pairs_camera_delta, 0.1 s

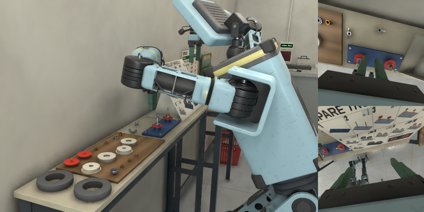R 179 -234 1522, -2 97 24, 38 -21 90, 110. L -29 2 1336, -2 97 25, 40 -22 89, 22. Base. Camera 421, 2 -97 -24

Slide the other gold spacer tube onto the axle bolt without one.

R: position x=+0 y=+0 z=+0 | L: position x=-23 y=+13 z=-20 rotation rx=+0.2 ry=-9.2 rz=-2.3 | base forward=+0 left=+0 turn_left=+0.0
